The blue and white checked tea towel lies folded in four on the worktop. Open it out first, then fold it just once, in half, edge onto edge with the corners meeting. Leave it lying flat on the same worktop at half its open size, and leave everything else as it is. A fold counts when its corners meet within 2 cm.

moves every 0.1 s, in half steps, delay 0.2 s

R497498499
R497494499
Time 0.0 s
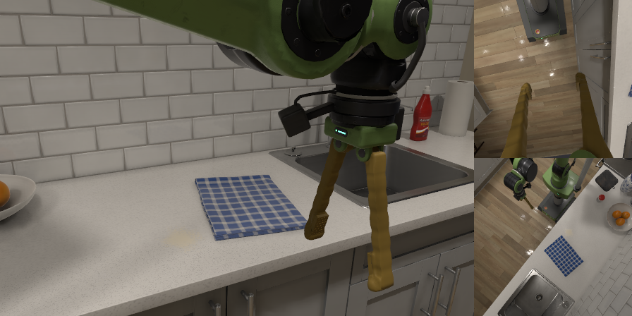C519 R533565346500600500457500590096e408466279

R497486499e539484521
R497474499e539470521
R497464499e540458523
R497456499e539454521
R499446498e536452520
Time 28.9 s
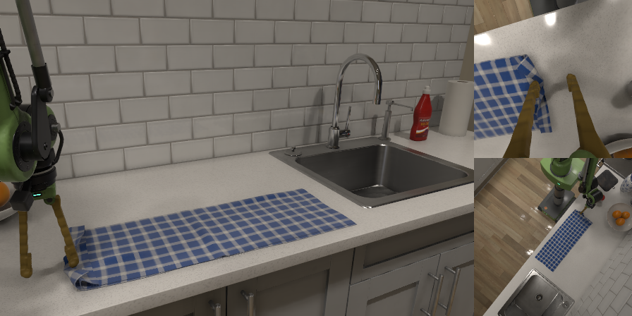C519 R414607400501600500408501460060e415429340

R453476485
R459460498498498501500
R479448521491500500500
R501446544484500499496
R527454556484500499500
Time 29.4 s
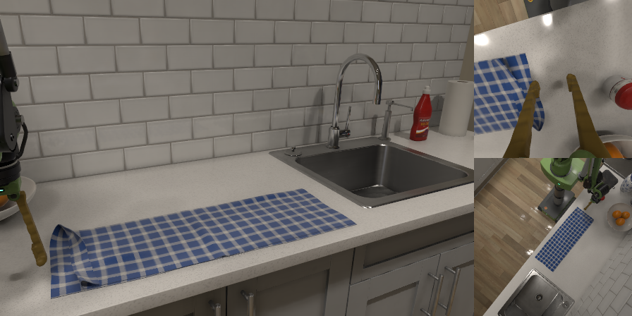C519 R403601397501600499409501459060e412426330

R547464562493500499488
R562480559504500500500
R569494556514500502493
R560500542516500501500
R543500528513500498500
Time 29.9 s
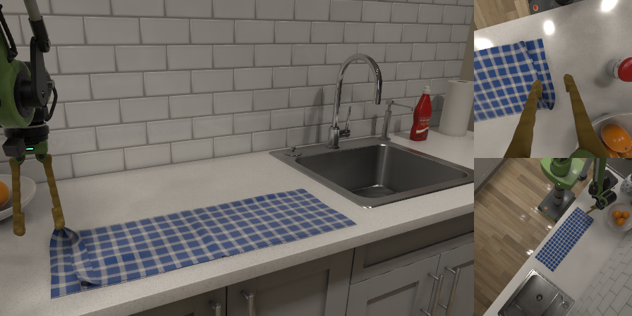C519 R414591412501600492409498459046e418426331

R519498513508500498500
R504498505
hold
hold
R515500504500502500500
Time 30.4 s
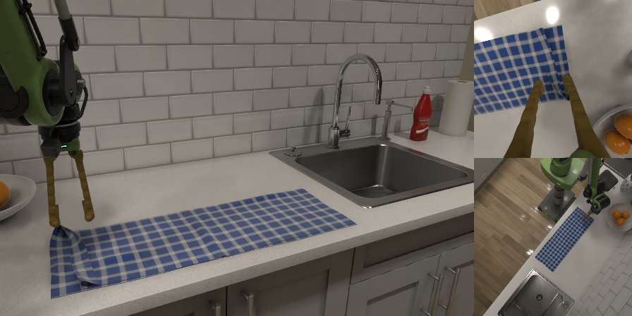C519 R422591417500600500409500459043e420425330

R537500509500504500500
R563500516500506500500
R581498521499510498500
R596498525499512498500
R601498525501510497500
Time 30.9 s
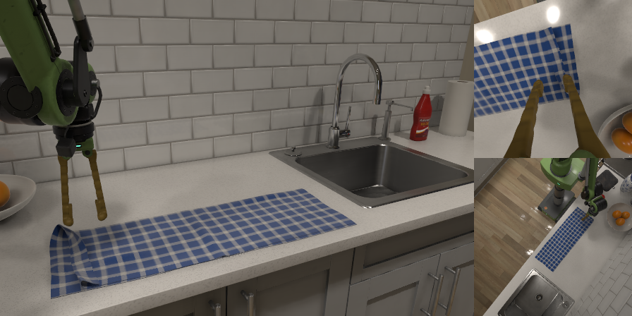C519 R432592420500600500407500463043e425426333

R601500525501510497500
R602500526501512497500
R602500528499512498500
R602500528499510498500
R602502531501510497500
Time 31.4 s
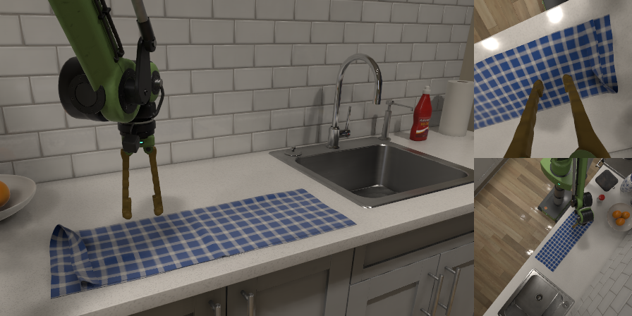C519 R460592427500600500404500473043e435429338

R600504532501510497500
R599504530501510497500
R600504532501510497500
R600504532501510497500
R600504532501510497500
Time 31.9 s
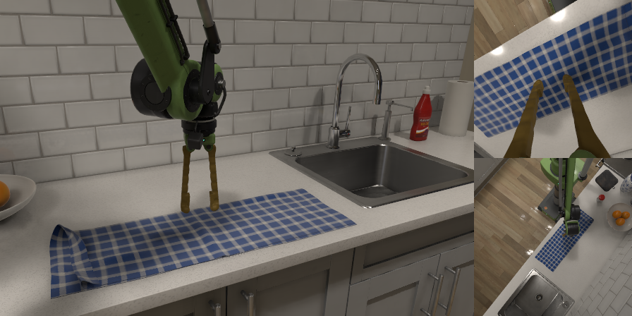C519 R488593435499600499402499482043e447435345

R598506533501510497500
R598506533501510497500
R600506532501510497500
R600504532501510497500
R598504533501510497500
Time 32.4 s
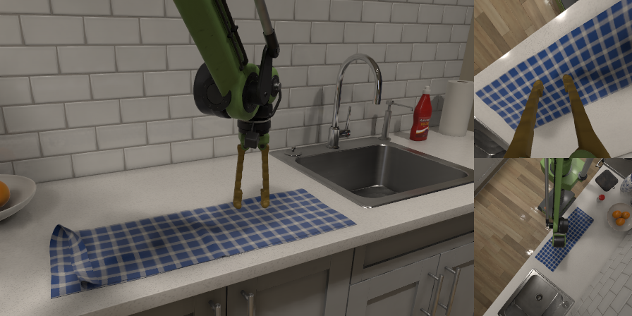C519 R516595444500600500400500491043e461444353

R600506532501510497500
R600506532502510499500
R598504533502508499500
R595504532501508497500
R588504531501508497500
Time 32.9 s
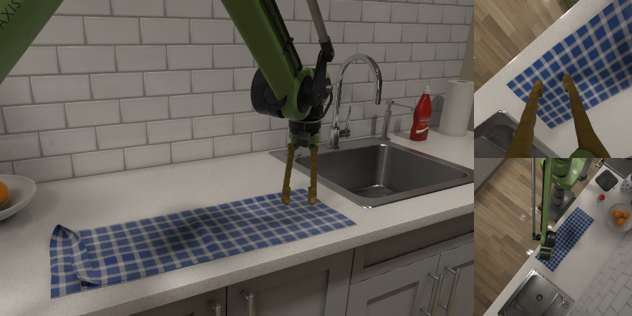C519 R544597453499600500400499501043e475456359

R569502522501508497500
R547502515
R521498507501502497500
R505498502
hold
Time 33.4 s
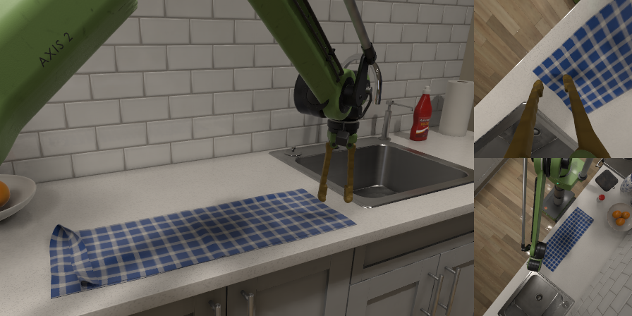C519 R563598459500600499400500507043e483465363

hold
hold
hold
R498496501
hold
hold
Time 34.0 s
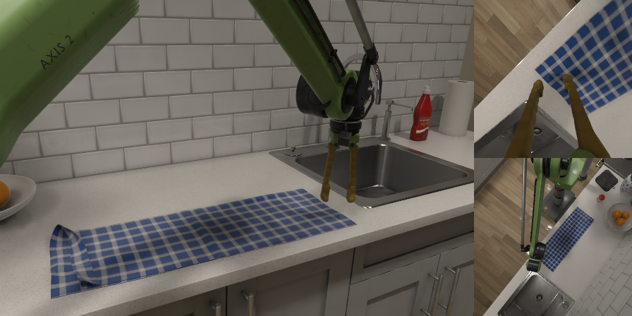C519 R563598459500600500400500507043e483465363

hold
R495506494
R491518486
R489530481
R487538482501500502500
R490536489
